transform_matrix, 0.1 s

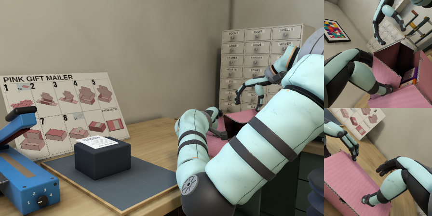R 486 -4 971, 20 6 -98, 94 28 21, 62, tips 13 2 104, 18 77 105, 4 76 105. L 508 102 906, 36 -67 -65, -42 50 -76, 52, tips 13 -8 105, 18 -74 105, 3 -71 105. Base. Camera -162 688 1118, 86 -48 -17, -49 -87 1
right matrix: -0.289 0.936 0.201 0.486 0.957 0.282 0.060 -0.004 -0.001 0.209 -0.978 0.971; gripper: 0.062; thumb: 0.013 0.002 0.104; index: 0.018 0.077 0.105; middle: 0.004 0.076 0.105
left matrix: -0.833 -0.417 0.364 0.508 -0.545 0.503 -0.671 0.102 0.097 -0.757 -0.646 0.906; gripper: 0.052; thumb: 0.013 -0.008 0.105; index: 0.018 -0.074 0.105; middle: 0.003 -0.071 0.105
base: 0.000 0.000 0.000

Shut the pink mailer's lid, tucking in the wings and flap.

right matrix: -0.290 0.936 0.200 0.485 0.957 0.284 0.062 -0.004 0.001 0.210 -0.978 0.965; middle: 0.004 0.077 0.105
left matrix: -0.833 -0.416 0.364 0.508 -0.545 0.505 -0.669 0.102 0.094 -0.756 -0.647 0.904; thumb: 0.013 -0.007 0.105; index: 0.018 -0.070 0.105; middle: 0.003 -0.070 0.105
